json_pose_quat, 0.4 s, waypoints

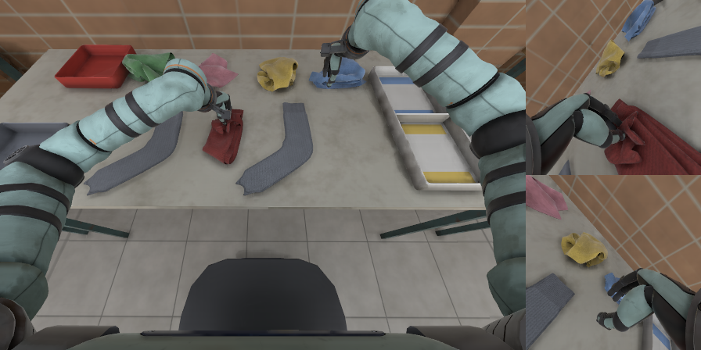R 672 -187 121, 0 0 -100, 100 0 0, 31, tips 13 18 104, 18 61 105, 3 61 105. L 591 113 42, 0 0 -100, -96 26 0, 7, tips 13 -30 105, 18 -49 106, 3 -50 105. Base. Head 0 49. Camera 195 0 445, 45 0 -89, 0 -100 0
{"right": {"position": [0.672, -0.187, 0.121], "rotation": [0.002, -0.706, -0.709, 0.000], "gripper": 0.031, "thumb": [0.013, 0.018, 0.104], "index": [0.018, 0.061, 0.105], "middle": [0.003, 0.061, 0.105]}, "left": {"position": [0.591, 0.113, 0.042], "rotation": [0.002, 0.607, -0.795, 0.000], "gripper": 0.007, "thumb": [0.013, -0.030, 0.105], "index": [0.018, -0.049, 0.106], "middle": [0.003, -0.050, 0.105]}, "base": [0.000, 0.000, 0.000], "head": [0.000, 0.849]}

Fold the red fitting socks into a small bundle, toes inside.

{"left": {"position": [0.602, 0.120, 0.087], "rotation": [0.002, 0.610, -0.792, 0.000], "gripper": 0.029, "thumb": [0.013, -0.017, 0.104], "index": [0.017, -0.061, 0.105], "middle": [0.004, -0.061, 0.105]}}
